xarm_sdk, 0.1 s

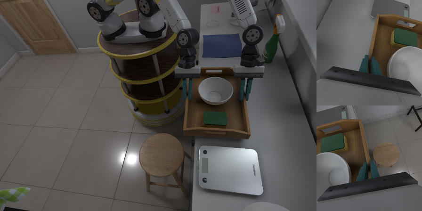R 564 378 865, 49 -1 -87, 0 -100 1, 11. L 564 627 863, 50 -1 -87, 0 -100 1, 11. Camera 1106 442 1544, -56 -23 -79, -16 97 -17
right.set_servo_cartesian([564.3, 377.8, 864.7, 179.1, -29.3, 0.2])
right.set_gripper_position(83)
left.set_servo_cartesian([563.8, 626.8, 863.3, 179.1, -30.0, 0.2])
left.set_gripper_position(83)

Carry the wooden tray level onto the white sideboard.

right.set_servo_cartesian([564.0, 424.0, 860.4, 179.8, -29.9, 0.2])
right.set_gripper_position(0)
left.set_servo_cartesian([561.6, 673.9, 858.8, 180.1, -30.1, 0.1])
left.set_gripper_position(0)
